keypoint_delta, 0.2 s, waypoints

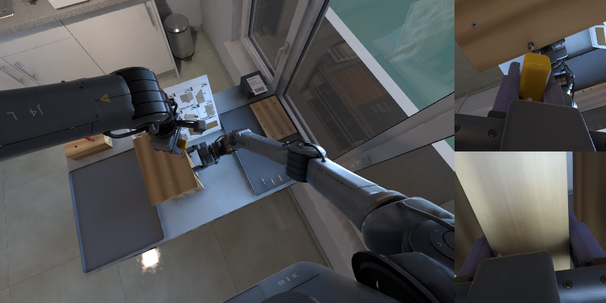R -182 767 214, -92 0 -39, -39 0 92, 74. L -152 545 207, -1 100 0, 20 0 98, 26. Base. Camera 964, 0 94 33, 100 0 0

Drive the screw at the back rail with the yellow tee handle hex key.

R499500501499500506504500486 L499507498505500471499500528 B500500500
